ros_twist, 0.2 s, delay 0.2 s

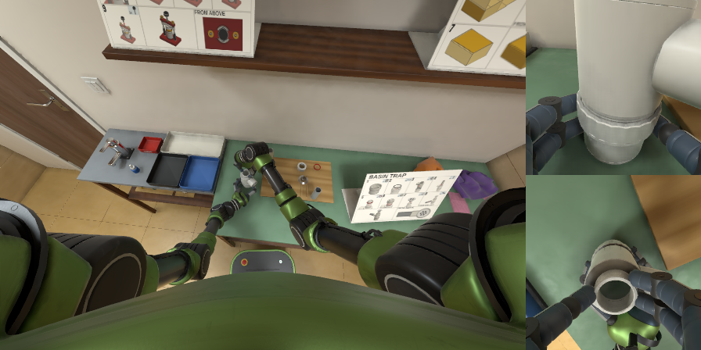R 542 76 937, -1 0 -100, -47 -88 1, 31, tips 0 -24 144, 12 22 146, -12 26 146. L 538 80 827, 94 -25 -24, -25 -97 0, 53, tips 0 37 145, 12 -35 146, -12 -31 146. Base. Camera 97 -1 1764, 46 -1 -89, -2 -100 0

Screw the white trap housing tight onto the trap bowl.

right_twist: {linear: {x: 0.000, y: 0.000, z: 0.000}, angular: {x: 0.00, y: 0.00, z: 0.00}}
right_gripper: {position: 0.016}
right_thumb: {thumb_x: 0.000, thumb_y: 0.000, thumb_z: 0.000}
right_index: {index_x: 0.000, index_y: 0.000, index_z: 0.000}
right_middle: {middle_x: 0.000, middle_y: 0.000, middle_z: 0.000}
left_twist: {linear: {x: 0.000, y: 0.000, z: 0.000}, angular: {x: 0.00, y: 0.00, z: 0.00}}
left_gripper: {position: 0.039}
left_thumb: {thumb_x: 0.000, thumb_y: 0.000, thumb_z: 0.000}
left_index: {index_x: 0.000, index_y: 0.000, index_z: 0.000}
left_middle: {middle_x: 0.000, middle_y: 0.000, middle_z: 0.000}
cmd_vel: {linear: {x: 0.000, y: 0.000}, angular: {z: 0.00}}
